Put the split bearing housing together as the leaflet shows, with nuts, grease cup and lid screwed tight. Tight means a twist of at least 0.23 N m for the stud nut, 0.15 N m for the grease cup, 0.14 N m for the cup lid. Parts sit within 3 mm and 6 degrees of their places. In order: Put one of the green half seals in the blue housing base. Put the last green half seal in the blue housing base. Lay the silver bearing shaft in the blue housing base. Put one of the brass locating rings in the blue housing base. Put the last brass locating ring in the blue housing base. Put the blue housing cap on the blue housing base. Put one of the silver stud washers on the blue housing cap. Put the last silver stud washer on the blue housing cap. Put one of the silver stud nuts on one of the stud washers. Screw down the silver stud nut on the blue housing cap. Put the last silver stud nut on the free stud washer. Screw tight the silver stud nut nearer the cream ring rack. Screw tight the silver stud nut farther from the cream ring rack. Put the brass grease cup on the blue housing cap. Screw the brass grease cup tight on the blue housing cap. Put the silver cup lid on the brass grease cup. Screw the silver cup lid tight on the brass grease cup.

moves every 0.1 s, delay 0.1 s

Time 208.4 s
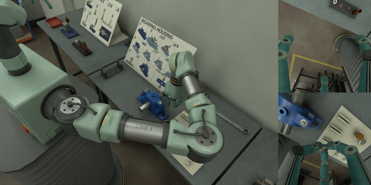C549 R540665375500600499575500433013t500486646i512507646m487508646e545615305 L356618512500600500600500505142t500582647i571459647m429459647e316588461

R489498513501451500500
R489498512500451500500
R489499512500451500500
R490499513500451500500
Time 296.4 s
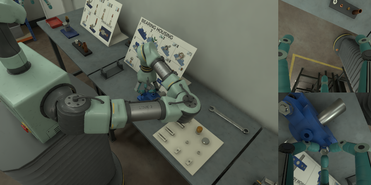C549 R512679409500600500406500535025t500478634i517510633m483510633e544633347 L356618512500600500600500505142t500582647i571459647m429459647e316588461

R500498499501458500500t500502499
R500499500500457500500t500502499
R500499499500458500500
R500499499500458500500
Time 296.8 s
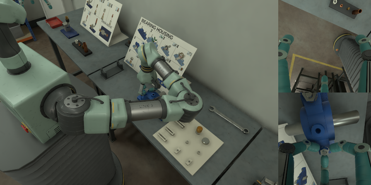C549 R512679409500600500401500490023t500480633i517510633m483510633e544630347 L356618512500600500600500505142t500582647i571459647m429459647e316588461

R501499498500459500500
R501498498500461500500
R501498498500472500500
hold
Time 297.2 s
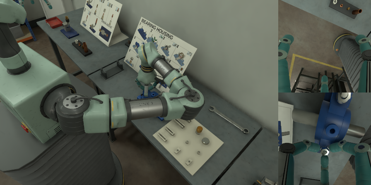C549 R513679409500600500415500448023t500480633i517510633m483510633e545626346 L356618512500600500600500505142t500582647i571459647m429459647e316588461

hold
hold
hold
hold
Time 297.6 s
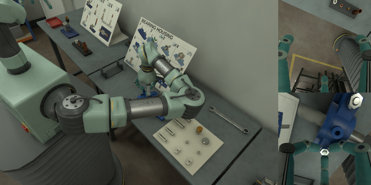C549 R513679409500600500420500440023t500480633i517510633m483510633e545625346 L356618512500600500600500505142t500582647i571459647m429459647e316588461

Rt500505500i496497500m504497500
hold
Rt500505500i496497500m504497500
Rt500504500i495497500m501500500
Rt500499500i495498500
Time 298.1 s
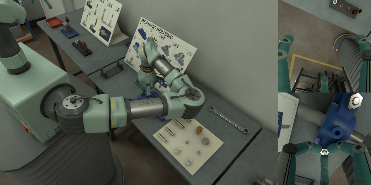C549 R513679409500600500420500441013t500486633i513507633m487507633e545625346 L355618512500600500600500505142t500582647i571459647m429459647e316588461

Rt500501498i497498497m504498497
Rt500507495i490495492m512493492
Rt500509495i490494491m512493492
Rt500509495i488493491m513492491
Rt500510494i486492489m515491489
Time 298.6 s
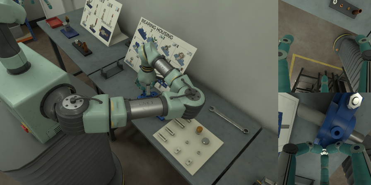C549 R513679409500600500419500441011t500486632i511506633m487508632e545625346 L356618512500600500600500505142t500582647i571459647m429459647e316588461

Rt500511493i484491487m517490488
Rt500513492i483490485m518489486
Rt500513491i482490484m519489484
R500500499
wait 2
R500500499500502500500
R499500499500507500500
R499499498500512500500
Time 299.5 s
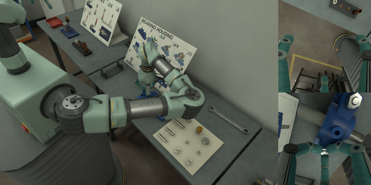C549 R513679409500600500419500441011t500487632i511506633m488508633e545626346 L356618512500600500600500505142t500582647i571459647m429459647e316588461

R499499498500516500500
R499499498500518500500
R499500498500518500500
R499500498501516500500
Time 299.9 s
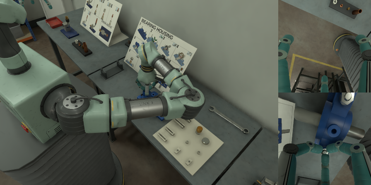C549 R513679409500600500410500456011t500487632i512506633m489508633e545627347 L356618512500600500600500505142t500582647i571459647m429459647e316588461

R499500499501513500500
R500500499500510500500
R501501498500508500500
R501503498500507501500t500513491i484492488m513491489
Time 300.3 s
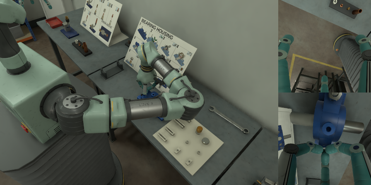C549 R512678409500600501405501468005t500488632i509504630m493505629e545628347 L355618512500600500600500505142t500582647i571459647m429459647e316588461

R501503498500506501500t500511493m514491488
R501503498500508501500
R501504498499512500500
R501504498500515500500
